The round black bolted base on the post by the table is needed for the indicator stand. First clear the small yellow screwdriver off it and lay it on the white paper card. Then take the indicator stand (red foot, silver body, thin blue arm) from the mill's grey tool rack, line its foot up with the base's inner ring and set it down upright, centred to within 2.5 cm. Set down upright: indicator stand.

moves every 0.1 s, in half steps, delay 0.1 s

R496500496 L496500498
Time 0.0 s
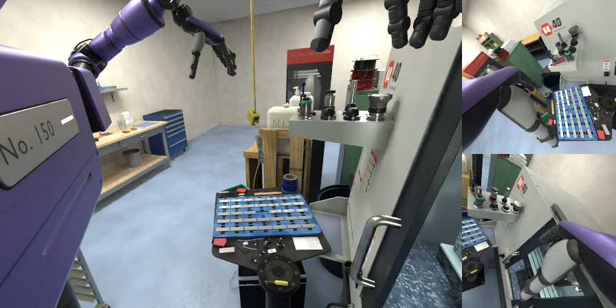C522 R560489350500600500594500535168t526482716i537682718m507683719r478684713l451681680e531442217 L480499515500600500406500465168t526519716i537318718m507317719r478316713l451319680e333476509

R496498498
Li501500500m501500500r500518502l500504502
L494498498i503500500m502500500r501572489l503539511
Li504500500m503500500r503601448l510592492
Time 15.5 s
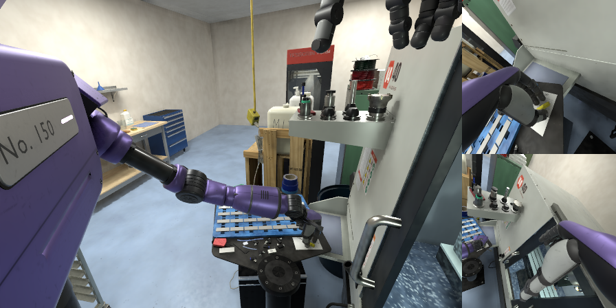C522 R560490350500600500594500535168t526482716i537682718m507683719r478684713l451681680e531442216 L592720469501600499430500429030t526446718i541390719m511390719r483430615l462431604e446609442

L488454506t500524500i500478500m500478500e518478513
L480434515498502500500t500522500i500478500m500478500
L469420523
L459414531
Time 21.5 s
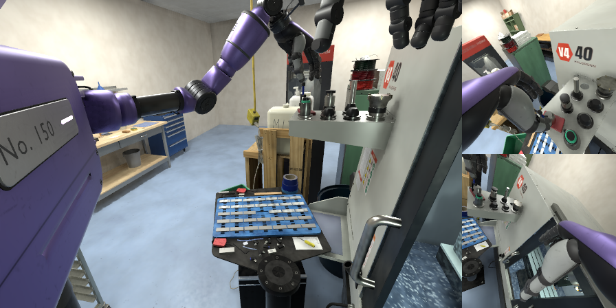C522 R560489349500600500594500535168t526481716i537682718m507683719r478684713l451681680e531442216 L589510505518597483427502432081t527471718i541364720m511363719r482430615l462431605e459522487

L498576500t500501500i500503500m500502500r501500500l501501500e498544498
L498578500t500501500i500502500l501501500
L496570500t500495499i500505499m500504499r500499498l500500497
L496558498t500499500i500501500m500501500r499500500l500500499
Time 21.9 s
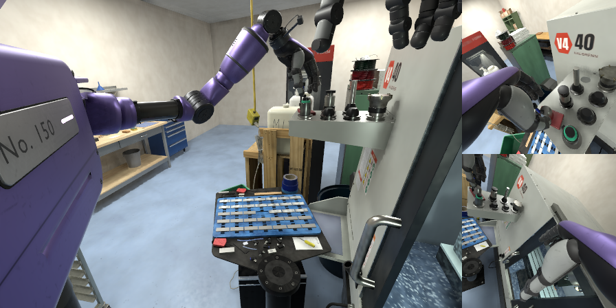C522 R560489350500600500594500535168t526482716i537682718m507683719r478684713l451681680e531442216 L589527505518597483426502433074t527469718i541369720m511368719r483430615l463432605e454534490

L496544498t500495500i500502500m500502500r499500499l500500499
L496534498t500500501i500499500m500500501r500500502l501500502
L496522498i500499500
L498514498
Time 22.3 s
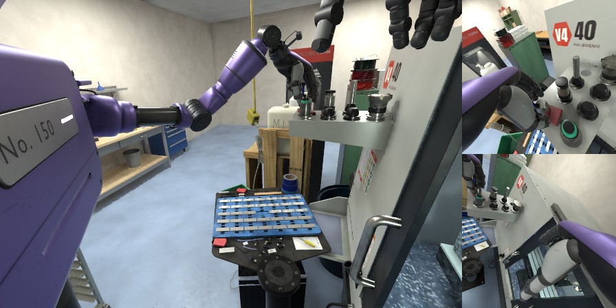C522 R560489350500600500594500535168t526482716i537682718m507683719r478684713l451681680e531442216 L589538505518597482426502433068t527465718i541372719m511370719r482430615l463432603e451543491

hold
hold
hold
hold
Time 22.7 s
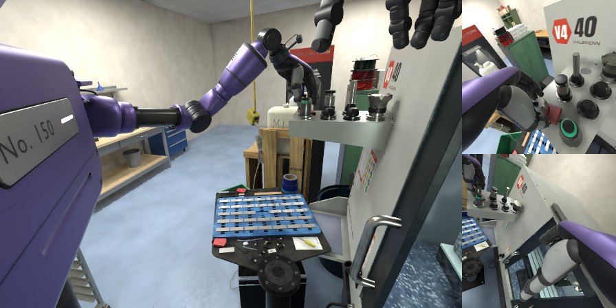C522 R560489350500600500594500535168t526482716i537682718m507683719r478684713l451681680e531442216 L589540505518597482426501433070t527467718i541370719m511370720r483430616l463432605e451544491

Lt500495499i500504500m500505499
Lt500494499
Lt500495500i500505500m500505500
Lt500497500i500504500m500504500
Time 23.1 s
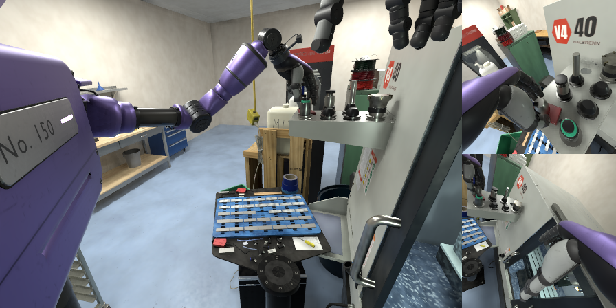C522 R560489350500600500594500535168t526482716i537682718m507683719r478684713l451681680e531442216 L589540505518597482426501433063t527463717i541374719m511374719r483430616l463432605e451544491

Lt500497500i500504500m500504500
Lt499496500i500504500m500505500
Li500504500m500504500
Lt500496500i500504500m500504500
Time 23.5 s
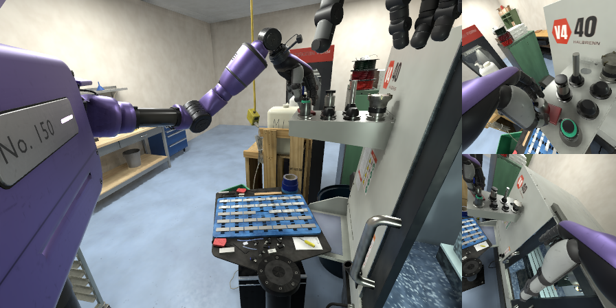C522 R560489350500600500594500535168t526482716i537682718m507683719r478684713l451681680e531442216 L589540505518597482426501433053t527458718i541379719m511379719r483430616l463432605e451544491

Lt500496500i500504500m500504500
Lt500501500i500504500m500504500
Lt500501500i500504500m500504500
Li500504500m500504500
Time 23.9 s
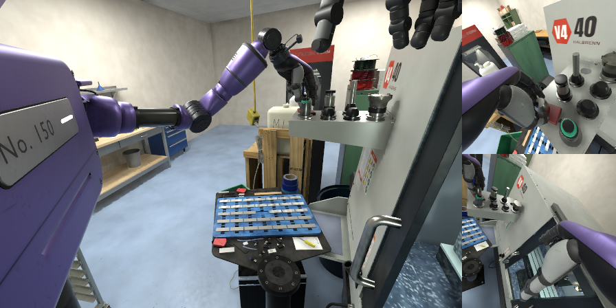C522 R560489350500600500594500535168t526482716i537682718m507683719r478684713l451681680e531442216 L589540505518597482426501433045t526456718i541384719m511385719r483430616l463432605e451544491

Li500504500m500504500
L496498498i500505500m500504500
Lt500494499i500502499m500501499r500500499l500500499
Lt501485497i499505498m500505498r500499495l500499496
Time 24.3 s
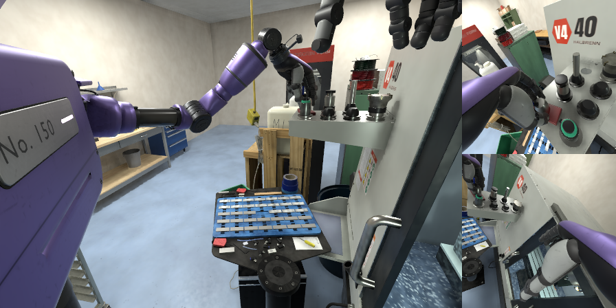C522 R560490350500600500594500535168t526481716i537682718m507683719r478684713l451681680e531442216 L589540505518597482426501433042t526457718i542388720m511389719r483430616l463432605e451544491

Lt502477495i498509497m500509496r500500495l501499495
Lt502476494i498511497m500510496r500500495l501499496
Lt502476494i498513497m499511496r500500495l501499496
Lr500499495l501499496
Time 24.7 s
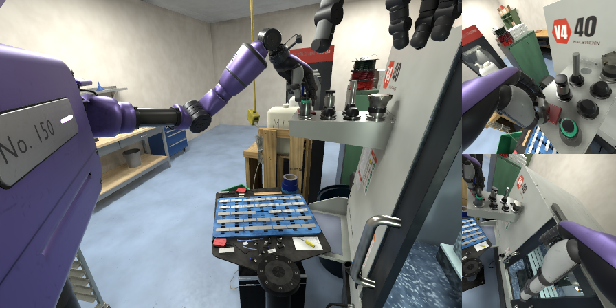C522 R560489350500600500594500535168t526482716i537682718m507683719r478684713l451681680e531442216 L589540505518597482426501433038t526453717i541388719m511389719r483429611l463431600e451544491

Lr500499495l501499496
Lr499499495l500499496
Lr499499495l500499496
L496496498r499499495l500499496
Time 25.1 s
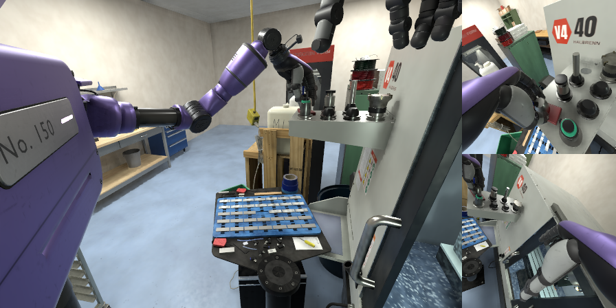C522 R560489350500600500594500535168t526481716i537682718m507683719r478684713l451681680e531442216 L589540505518597482426501433038t526454717i541389719m510390718r483429604l463429594e451544491

L496488498
L496478500r500498498l500499498
L488458504
L476438511500502500500r500497499
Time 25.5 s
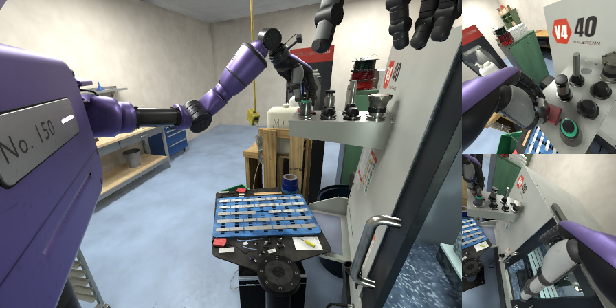C522 R560490350500600500594500535168t526482716i537682718m507683719r478684713l451681680e531442216 L589540505517597482426501433038t525453717i541389720m510390719r483428599l462427590e451543491

L457432525500506498500
L437448542500508498500
L422474556498508498500
L412498563498508500500e451506533
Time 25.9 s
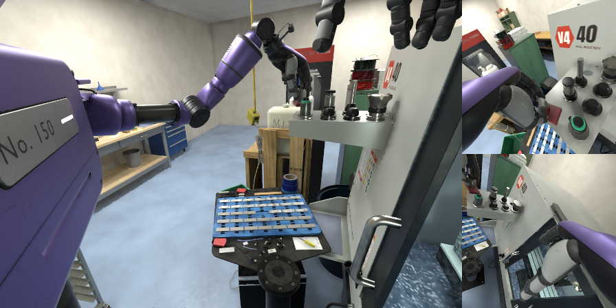C522 R560489349500600500594500535168t526481716i537682718m507683719r478684713l451681680e531442216 L581529511517597482424502436038t526453717i541389720m510390719r483425598l461427589e448538494

L408520557498510500500
L407534543496510502500
L415552522
L422568504496504504500
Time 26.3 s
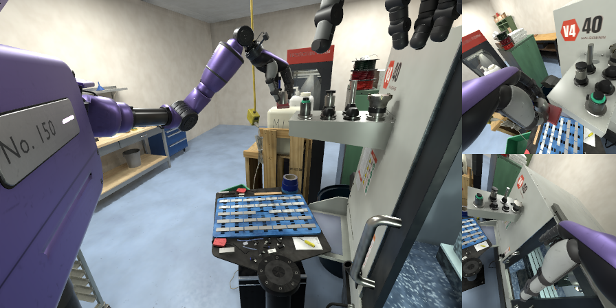C522 R560490350500600500594500535168t526482716i537682718m507683719r478684713l451681680e531442217 L564532522517597482420503440038t525453717i541389720m510390719r483425598l461427589e430546504

L436584486
L447590475
L459594463496500506500
L467592457
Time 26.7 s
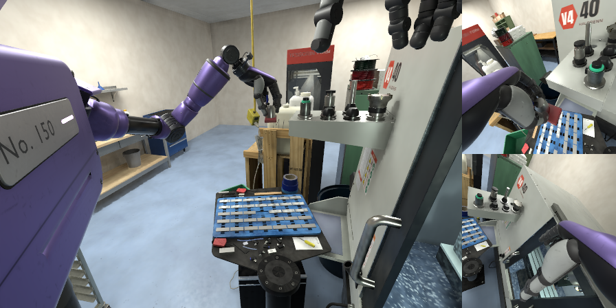C522 R560489350500600500594500535168t526481716i537682718m507683719r478684713l451681680e531442217 L547552521518597482419504442038t525453717i541389720m510390719r483425598l461427589e412561508

L473590449496500506500
L476588447496498506500
L480590445496496506500
L484590442496496506500
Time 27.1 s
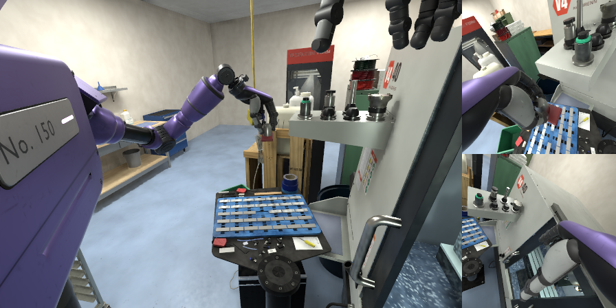C522 R560489350500600500594500535168t526481716i537682718m507683719r478684713l451681680e531442217 L542573511519597482420504440038t525453717i541389720m510390719r483425598l461427589e399575506

L486588440496498506500
L486586438498498504500
L488586438498498504500
L488586436498498504500
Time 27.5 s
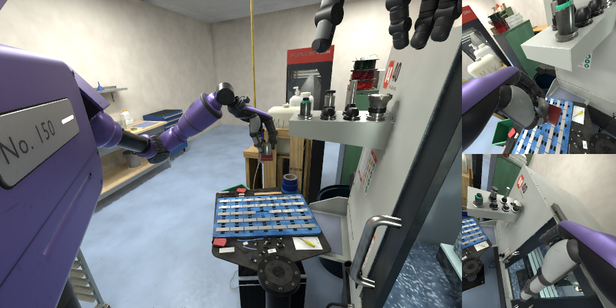C522 R560490350500600500594500535168t526482716i537682718m507683719r478684713l451681680e531442217 L539594498518597482422503437038t525453717i541389720m510390719r483425598l461427589e391587501

L490584438498498502500
L490584438498498504500
L492584436e509542466
L494582436498498502500e507542464
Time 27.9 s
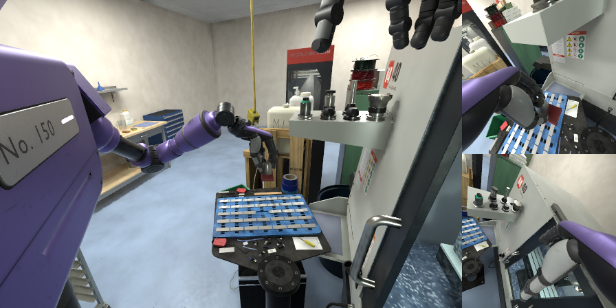C522 R560490350500600500594500535168t526482716i537682718m507683719r478684713l451681680e531442217 L537615484518597482424502435038t525453717i541389720m510390719r483425598l461427589e386597494

L494582436e509546458
L494580434e511546456
L496580434500498502500e515546454
L500582434e515546452
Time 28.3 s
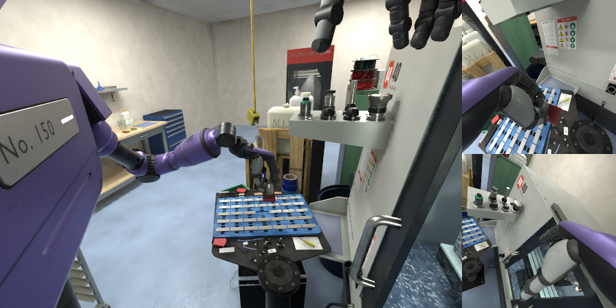C522 R560490350500600500594500535168t526481716i537682718m507683719r478684713l451681680e531442217 L537635470517597482425501434038t525453717i541389720m510390719r483425598l461427589e383607486

L502582432e517542452
L502580434e517540452
L504576432e519540449
L506576432t504476494i498513495r499499499e519538447
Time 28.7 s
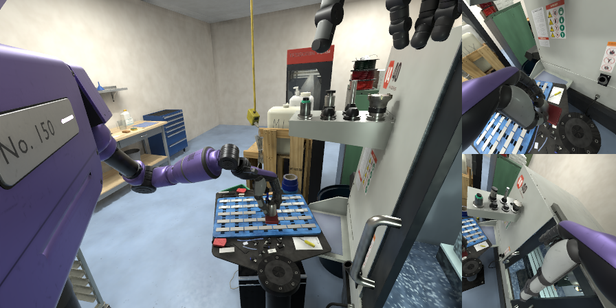C522 R560490350500600500594500535168t526482716i537682718m507683719r478684713l451681680e531442217 L538654456517597482425501433038t525453717i541389720m510390719r483425598l461427589e382616475

L508578432e520536445
L508580436e519534447
L506586442e517532450
L505588450e513528452
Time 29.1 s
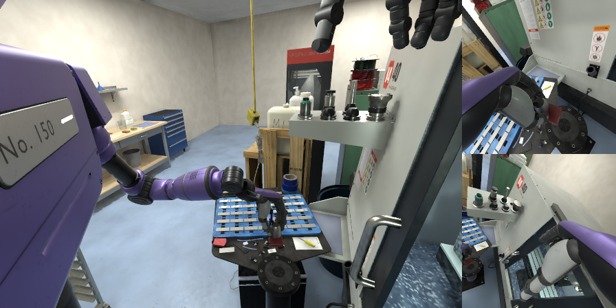C522 R560490350500600500594500535168t526481716i537682718m507683719r478684713l451681680e531442217 L540674441516597482425500433038t526454717i541389719m510390719r482425598l461427589e382624464

L503584460e511524456
L501578470e511520462
L499568480e511514470
L498558488500500496500e511510476
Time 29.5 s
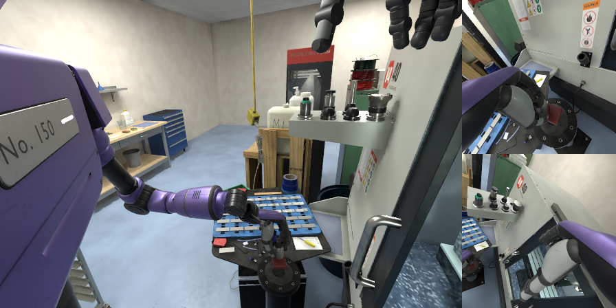C522 R560490350500600500594500535168t526481716i537682718m507683719r478684713l451681680e531442217 L541695431515597482425499434038t526454717i541389719m510390719r482425598l461427589e382630454

L498544492e513508482
L496532496e516506486
L496516500e518504489
L498506502e520502493
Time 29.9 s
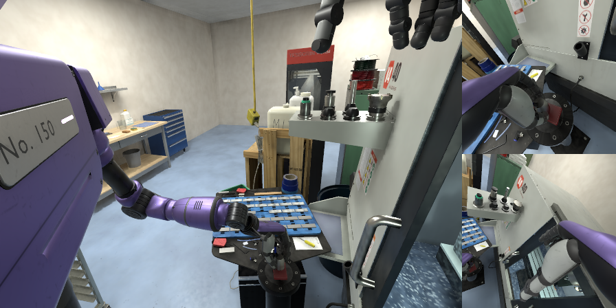C522 R560490350500600500594500535168t526481716i537682718m507683719r478684713l451681680e531442216 L541707429516597481425500434038t526454717i541389719m510390719r482425598l461427589e381632451

L498498502e522500497
Le524498497
hold
hold
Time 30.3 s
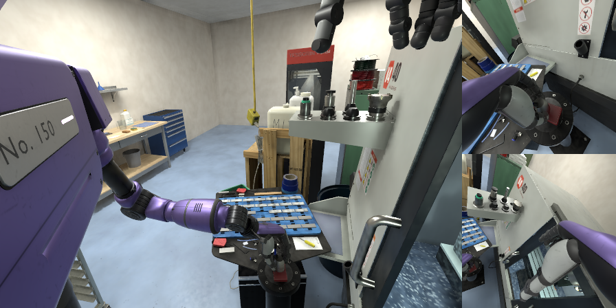C522 R560490350500600500594500535168t526482716i537682718m507683719r478684713l451681680e531442216 L541709429517597481425500434038t526454717i541389719m510390719r482425598l461427589e381632450

hold
hold
L498492502
hold
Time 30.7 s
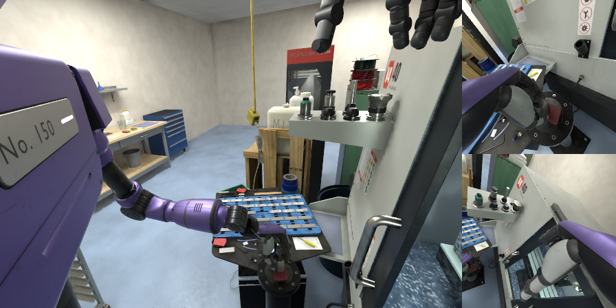C522 R560490350500600500594500535168t526482716i537682718m507683719r478684713l451681680e531442216 L542709430517597482425501434038t526454717i541389719m510390719r482425598l461427589e381632450

hold
hold
L496494498
L496500498
